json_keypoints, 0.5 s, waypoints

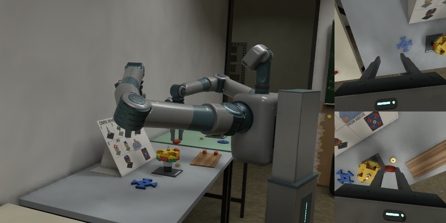R 523 19 161, -1 0 -100, -25 -97 1, 39. L 400 444 263, 0 0 -100, 34 -94 0, 75. Base. Camera -627 1360 540, 67 -73 -13, -73 -68 4
{"right": {"points": [524.0, 19.1, 281.2, 530.1, 47.1, 161.0, 515.4, -10.0, 161.4]}, "left": {"points": [400.3, 444.6, 382.9, 416.6, 400.0, 263.0, 384.0, 488.8, 262.8]}, "base": [0.0, 0.0, 0.000]}

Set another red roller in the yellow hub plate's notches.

{"right": {"points": [534.3, 97.9, 277.4, 544.0, 120.3, 157.4, 523.8, 75.2, 157.5]}, "left": {"points": [399.6, 444.5, 382.6, 416.6, 400.2, 262.7, 383.2, 488.7, 262.5]}, "base": [-0.2, 0.1, 0.000]}
